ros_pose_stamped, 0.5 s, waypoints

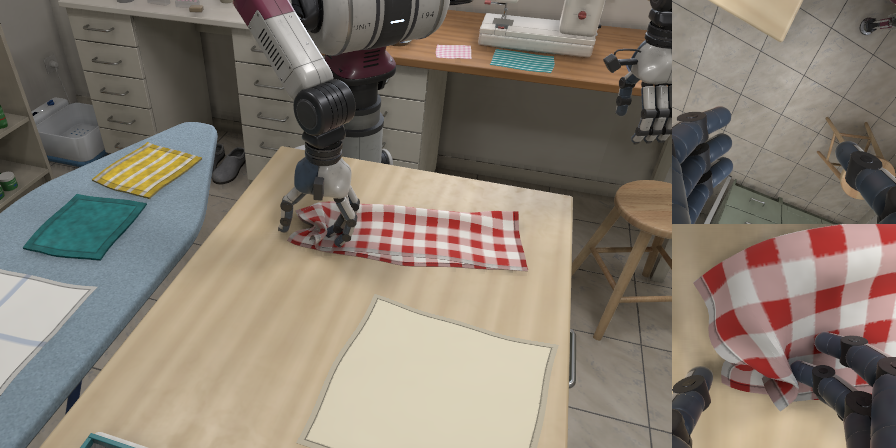R 583 -362 22, -2 -3 -100, 56 83 -3, 62, tips 0 -68 145, 23 33 147, 0 12 147, -23 33 147. L 706 215 153, 0 0 -100, -93 36 0, 83, tips 0 51 145, 23 -50 147, 0 -50 146, -23 -50 146. Camera 1321 -705 660, -71 35 -61, 45 89 0
right_pose: {position: {x: 0.5834, y: -0.3624, z: 0.0216}, orientation: {x: -0.291, y: -0.957, z: 0.015, w: 0.004}}
right_gripper: {position: 0.0621}
right_thumb: {thumb_x: 0.0000, thumb_y: -0.0679, thumb_z: 0.1453}
right_index: {index_x: 0.0230, index_y: 0.0328, index_z: 0.1467}
right_middle: {middle_x: 0.0000, middle_y: 0.0119, middle_z: 0.1467}
right_ring: {ring_x: -0.0230, ring_y: 0.0329, ring_z: 0.1466}
left_pose: {position: {x: 0.7058, y: 0.2152, z: 0.1534}, orientation: {x: -0.566, y: 0.824, z: -0.001, w: 0.001}}
left_gripper: {position: 0.0831}
left_thumb: {thumb_x: 0.0000, thumb_y: 0.0512, thumb_z: 0.1446}
left_index: {index_x: 0.0230, index_y: -0.0496, index_z: 0.1467}
left_middle: {middle_x: 0.0000, middle_y: -0.0496, middle_z: 0.1465}
left_ring: {ring_x: -0.0230, ring_y: -0.0496, ring_z: 0.1464}

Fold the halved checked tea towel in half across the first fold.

right_pose: {position: {x: 0.5788, y: -0.3646, z: 0.0624}, orientation: {x: -0.059, y: -0.998, z: 0.012, w: 0.004}}
right_gripper: {position: 0.0571}
right_thumb: {thumb_x: 0.0000, thumb_y: -0.0417, thumb_z: 0.1454}
right_index: {index_x: 0.0230, index_y: 0.0340, index_z: 0.1466}
right_middle: {middle_x: 0.0000, middle_y: 0.0324, middle_z: 0.1468}
right_ring: {ring_x: -0.0230, ring_y: 0.0340, ring_z: 0.1466}
left_pose: {position: {x: 0.7058, y: 0.2153, z: 0.1532}, orientation: {x: -0.566, y: 0.824, z: -0.001, w: 0.002}}
left_gripper: {position: 0.0828}
left_thumb: {thumb_x: 0.0000, thumb_y: 0.0508, thumb_z: 0.1446}
left_middle: {middle_x: 0.0000, middle_y: -0.0497, middle_z: 0.1465}
